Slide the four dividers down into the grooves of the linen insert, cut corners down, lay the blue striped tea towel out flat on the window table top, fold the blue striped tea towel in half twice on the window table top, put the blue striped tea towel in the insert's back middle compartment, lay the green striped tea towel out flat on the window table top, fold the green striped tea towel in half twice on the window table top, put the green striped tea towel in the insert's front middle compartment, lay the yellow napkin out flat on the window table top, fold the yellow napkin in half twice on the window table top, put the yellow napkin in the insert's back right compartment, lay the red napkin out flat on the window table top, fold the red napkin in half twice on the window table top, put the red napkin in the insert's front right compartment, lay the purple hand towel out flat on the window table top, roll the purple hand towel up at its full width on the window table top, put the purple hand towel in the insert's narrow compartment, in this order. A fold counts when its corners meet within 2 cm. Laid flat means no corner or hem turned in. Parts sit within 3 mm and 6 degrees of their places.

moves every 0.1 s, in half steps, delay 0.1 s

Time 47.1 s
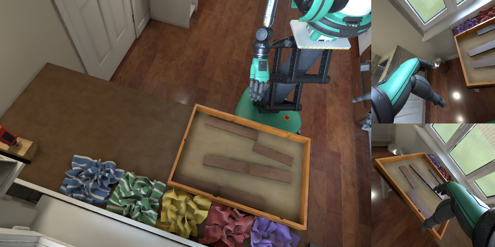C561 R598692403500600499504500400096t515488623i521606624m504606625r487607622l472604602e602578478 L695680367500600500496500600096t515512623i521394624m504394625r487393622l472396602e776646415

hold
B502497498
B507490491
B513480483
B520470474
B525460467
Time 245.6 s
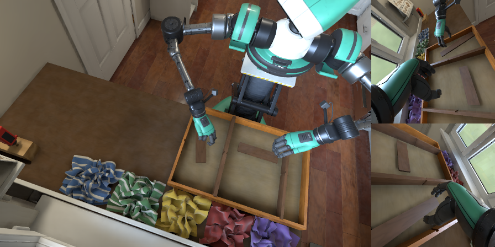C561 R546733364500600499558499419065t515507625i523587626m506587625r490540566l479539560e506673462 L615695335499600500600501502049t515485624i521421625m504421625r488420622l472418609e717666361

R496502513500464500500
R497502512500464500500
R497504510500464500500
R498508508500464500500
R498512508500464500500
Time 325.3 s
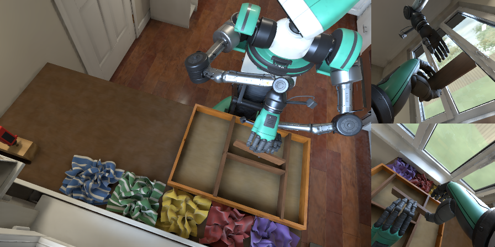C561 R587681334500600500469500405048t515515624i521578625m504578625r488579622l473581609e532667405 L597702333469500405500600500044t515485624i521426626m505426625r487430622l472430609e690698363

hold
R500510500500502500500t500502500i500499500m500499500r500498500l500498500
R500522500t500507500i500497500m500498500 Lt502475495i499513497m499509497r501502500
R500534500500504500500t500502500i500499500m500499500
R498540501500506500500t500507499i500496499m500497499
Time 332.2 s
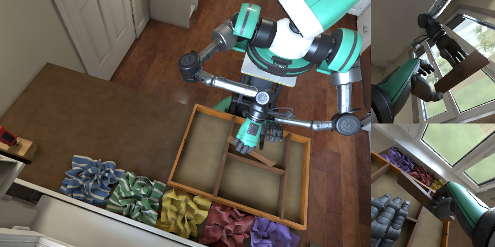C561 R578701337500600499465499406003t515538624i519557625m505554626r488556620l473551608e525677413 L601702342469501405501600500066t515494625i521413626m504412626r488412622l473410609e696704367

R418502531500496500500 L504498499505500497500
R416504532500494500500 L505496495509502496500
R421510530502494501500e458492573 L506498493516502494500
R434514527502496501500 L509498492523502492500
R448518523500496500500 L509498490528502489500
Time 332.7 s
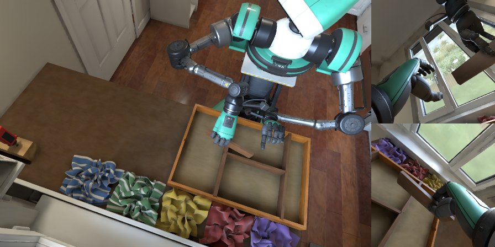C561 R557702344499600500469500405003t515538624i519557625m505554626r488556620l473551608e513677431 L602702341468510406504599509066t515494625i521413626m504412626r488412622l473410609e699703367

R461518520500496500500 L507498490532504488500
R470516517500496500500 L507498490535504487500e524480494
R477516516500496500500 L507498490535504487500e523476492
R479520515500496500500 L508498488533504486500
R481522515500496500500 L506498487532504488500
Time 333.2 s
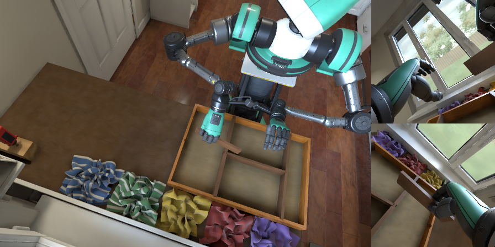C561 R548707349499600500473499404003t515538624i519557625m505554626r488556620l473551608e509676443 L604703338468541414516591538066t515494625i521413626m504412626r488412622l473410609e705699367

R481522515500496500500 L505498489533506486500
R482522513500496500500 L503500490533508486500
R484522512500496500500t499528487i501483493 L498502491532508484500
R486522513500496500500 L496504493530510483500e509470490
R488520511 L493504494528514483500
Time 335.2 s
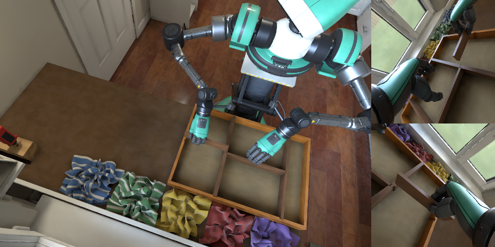C561 R540729356499600500482500402003t515537624i521556625m504554625r488556620l473551609e507678458 L595715338497600497584504554066t515494625i521413626m504412626r488412622l473410609e702676357

R499504502 L498502499505504495500
hold
L500500500
L499500502500500500500
hold
R500500500
R502504501498500499500
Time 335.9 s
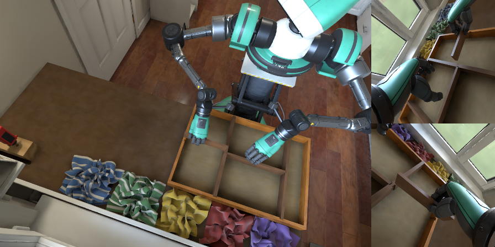C561 R540729357499600500482500402003t515537624i521556625m504554625r488556620l473551609e507678458 L594715338499600499585501552066t515494625i521413626m504412626r488412622l473410609e700676356

R501510502
R503512503496500499500
R501514502496498499500
R501514502496498499500
R501514502496500499500
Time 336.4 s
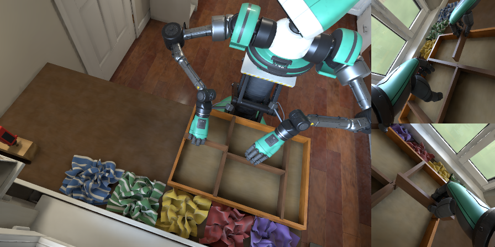C561 R540732357500600497483497402003t515537624i521556625m504554625r488556620l473551609e507678459 L594715338499600499585501552066t515494625i521413626m504412626r488412622l473410609e700676356

R503514503496500499500
R506514502496500499500t501528487i499486494l500499499
R504510501496500501500
R502506501
hold
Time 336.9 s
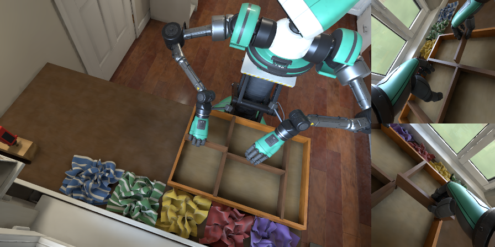C561 R541736357500600494483494402003t515537624i521556625m504554625r488556620l473551608e507679461 L594715338499600499585501552066t515494625i521413626m504412626r488412622l473410609e700676356

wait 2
R499500502
R499504502
R500506500
R500506500
R500506500
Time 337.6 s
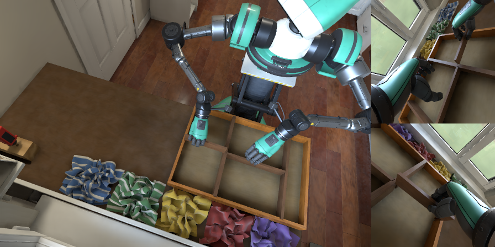C561 R540737357500600494483494402003t515537624i521556625m504554625r488556620l473551608e507679461 L594715338499600499585501552066t515494625i521413626m504412626r488412622l473410609e700676356

R502506501
R502506501
R500506500
R500506500
R500506500
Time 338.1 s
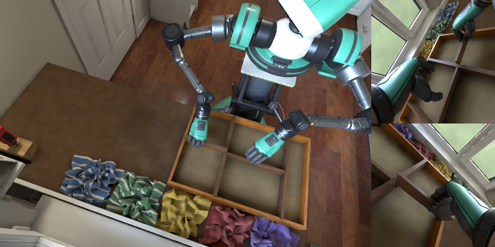C561 R541739357500600494483494402003t515537624i521556625m504554625r488556620l473551608e507680461 L594715338499600499585501552066t515494625i521413626m504412626r488412622l473410609e700676356

R500506500
R500506500
R499508502
R499508502 L500500500
R498506499
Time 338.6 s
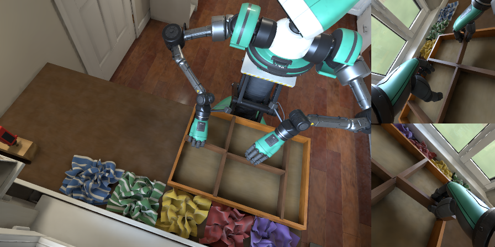C561 R541741357500600494483494402003t515537624i521556625m504554625r488556620l473551608e507680460 L594715338499600499585501552066t515494625i521413626m504412626r488412622l473410609e700676356

hold
hold
R499502502
R499506502
R499510502
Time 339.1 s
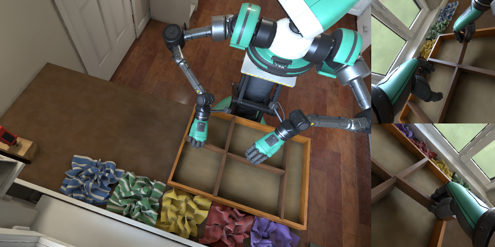C561 R541741357499600494483494402003t515537624i521556625m504554625r488556620l473551608e507681460 L594715338499600499585501552066t515494625i521413626m504412626r488412622l473410609e700676356

R500512500499500498500
R498512499
R498512499e499496498
R500516500501500498500
R498520499
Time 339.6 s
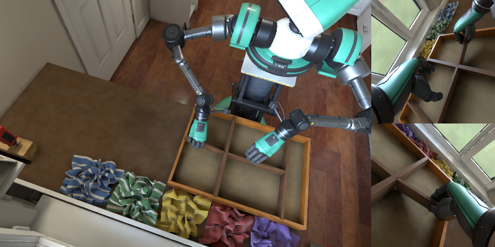C561 R541743357500600493483493402003t515537624i521556625m504554625r488556620l473551608e507681460 L594715338499600499585501552066t515494625i521413626m504412626r488412622l473410609e700676356

R498500499
Rt504531485i499485494m500491496l500501501
R501502498500500500500
hold
hold
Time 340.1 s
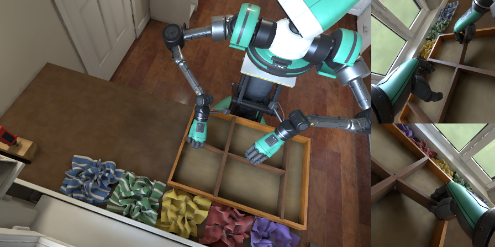C561 R540743357500600494482494402003t516538624i522557625m504554625r488556620l473552609e507680460 L594715338499600499585501552066t515494625i521413626m504412626r488412622l473410609e700676356

hold
R502500501501500498500i498484493m501489495l500499500
R500498500499500498500
R500498500499500496500
R502496501497500495500
R500494500497500495500
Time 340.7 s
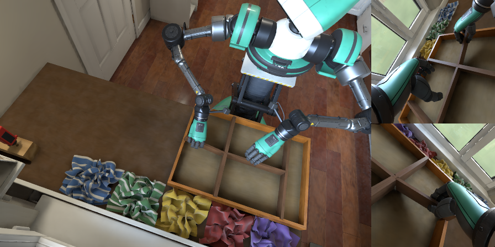C561 R540743357502600493482494402003t516538624i522557625m503554626r488556620l473552609e507680461 L594715338499600499585501552066t515494625i521413626m504412626r488412622l473410609e700676356

R500494500497500495500
R500492500498500493500
R500494500498502493500
R498494501498502493500t502530486m501488494
R498494501498500493500
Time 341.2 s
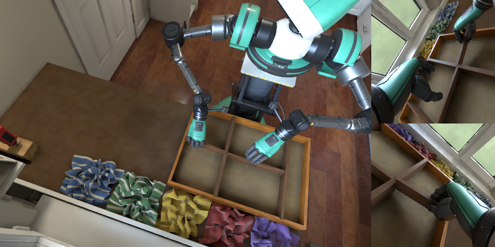C561 R541741357507599491481493402003t516538624i522557625m503554626r488556620l473552609e507679462 L594715338499600499585501552066t515494625i521413626m504412626r488412622l473410609e700676356

R498494499497500495500
R500494500497500495500
R500494500497500495500
R499494502498500493500
R499496502498500493500i498483492m503487493
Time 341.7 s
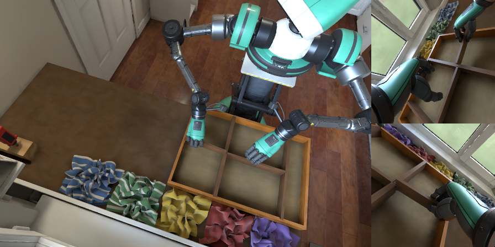C561 R541740357512599489481491402003t516538624i522557625m502554626r488556620l473552609e507678464 L594715338499600499585501552066t515494625i521413626m504412626r488412622l473410609e700676356

R499496502497500495500
R499496502497502495500
Rt501530486m500488494
R500496500499500496500
hold
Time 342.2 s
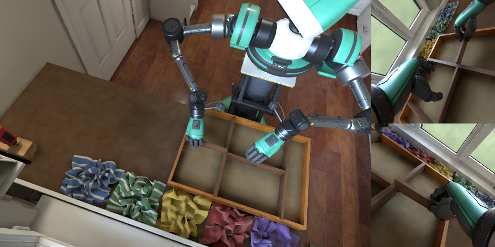C561 R540739357516598487480490403003t516537624i524556625m505554626r488556620l473552609e507677465 L594715338499600499585501552066t515494625i521413626m504412626r488412622l473410609e700676356

hold
hold
Rt500530486m501487493l502499499
hold
hold
R502500499l500501500
